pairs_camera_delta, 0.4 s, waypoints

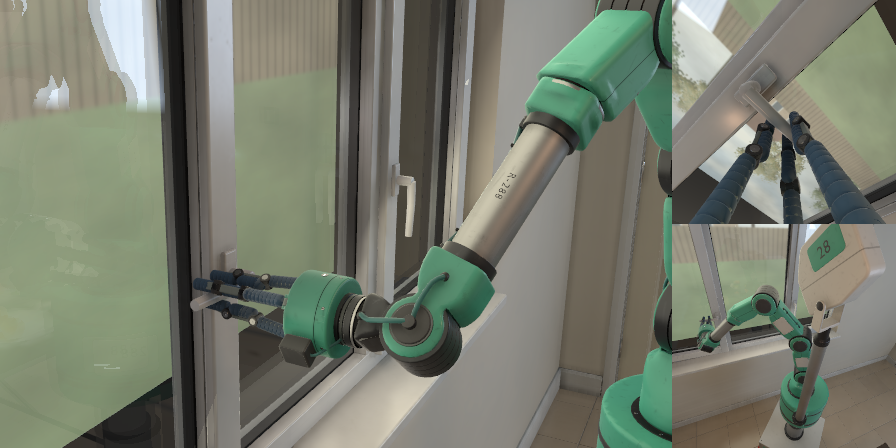R -163 85 1068, -88 -15 45, -2 96 28, 26. Camera 1752, 2 -96 -28

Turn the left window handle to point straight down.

position x=-14 y=+0 z=+6 rotation rx=+0.0 ry=-1.5 rz=-0.4 grip=-26
